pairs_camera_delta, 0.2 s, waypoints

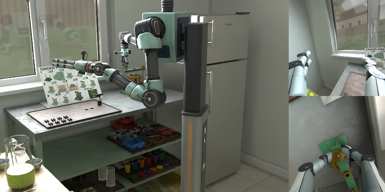R -146 -222 2526, 2 97 26, -32 -24 92, 20, tips 0 -18 145, 12 19 146, -12 19 147. L -429 -177 1754, -91 -18 37, 39 -7 92, 126, tips 0 75 145, 12 -74 147, -12 -74 147. Base. Camera 650, -1 -97 -26

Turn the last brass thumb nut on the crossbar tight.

R: position x=-1 y=-1 z=+0 rotation rx=+0.2 ry=+29.3 rz=+7.8 grip=-15 thumb thumb_x=+0 thumb_y=+14 thumb_z=-6 index index_x=+0 index_y=-9 index_z=-3 middle middle_x=+0 middle_y=-13 middle_z=-4 | L: position x=+0 y=+0 z=+0 index index_x=+0 index_y=+0 index_z=+0 middle middle_x=+0 middle_y=+0 middle_z=+0 | base forward=+0 left=+0 turn_left=+0.0
